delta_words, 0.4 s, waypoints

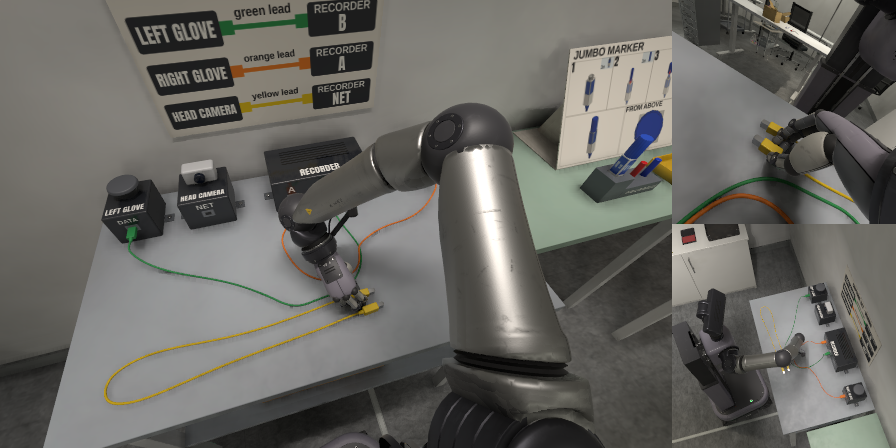R 42 552 289, 39 91 11, 28 0 -96, 9, tips 13 28 104, 20 50 105, 5 49 105, -8 34 54. Base. Head -26 50. Camera 570, 0 76 65, 100 0 0

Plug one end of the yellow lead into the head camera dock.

R right 1 up 30 close 9t502519493i499492497m499489495r500500497 B500500500
